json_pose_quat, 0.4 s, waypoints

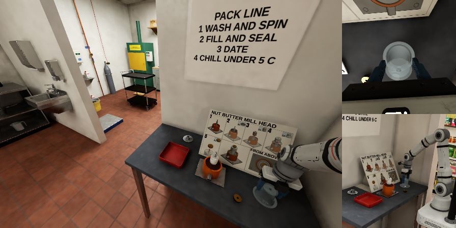R 441 -71 54, 0 0 -100, 0 -100 0, 63. Base. Camera 4 192 609, 76 40 -51, 47 -89 0
{"arm": {"position": [0.441, -0.071, 0.054], "rotation": [0.001, -1.000, -0.002, 0.000], "gripper": 0.063}, "base": [0.000, 0.000, 0.000]}

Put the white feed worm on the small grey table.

{"arm": {"position": [0.441, -0.071, 0.058], "rotation": [0.001, -1.000, -0.002, 0.001], "gripper": 0.072}}
